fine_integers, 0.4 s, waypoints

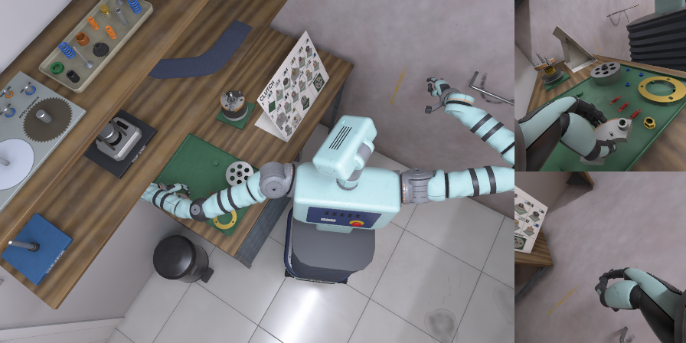R 440 -315 1163, 26 2 -97, 96 9 26, 0, tips 28 65 80, 24 92 102, 4 34 54. L 16 657 869, -28 -30 -91, -83 55 7, 27, tips 12 -19 104, 20 -59 105, 5 -59 105. Base. Camera -359 153 2351, 33 12 -93, 12 -99 -8
43957,-31515,116316,19924,21754,2805,0,2754,6511,7953,2428,9179,10208,421,3410,5381,1559,65678,86904,13093,-24012,1857,2684,1242,-1916,10426,1970,-5863,10532,496,-5857,10491,0,0,0

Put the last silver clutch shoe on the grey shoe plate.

43937,-31584,116300,19934,21765,2813,0,2753,6512,7945,2383,9145,10181,421,3413,5374,8890,63338,90003,13752,-23736,2129,1192,1617,-4316,9626,1814,-4473,10148,435,-4770,10096,-3,1,1
